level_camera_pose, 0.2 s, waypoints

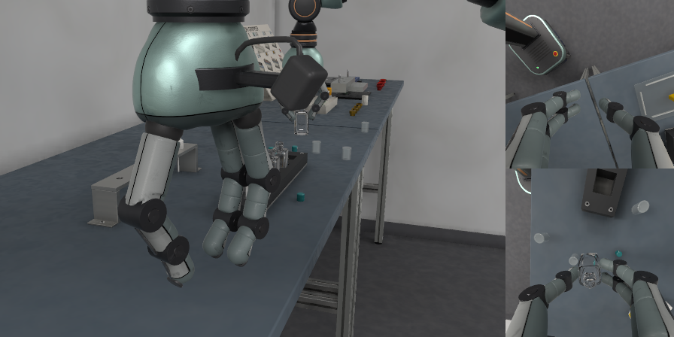R 112 219 1200, 1 100 1, -100 1 6, 27, tips 0 -22 145, 12 22 146, -12 22 146. L -32 151 326, 0 100 0, -64 0 -77, 26, tips 0 22 146, 12 -21 146, -12 -21 147. Base. Camera 1164, 0 28 96, 100 0 0
R528555550501600501400501506027t500500500i500500500m500500500 L492538331500600500436500423026t500500500i500500500m500500500 B500500500

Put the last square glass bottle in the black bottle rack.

R523554535500600500402500518012t500512496i500490497m500491497 Lt500501500m500499500
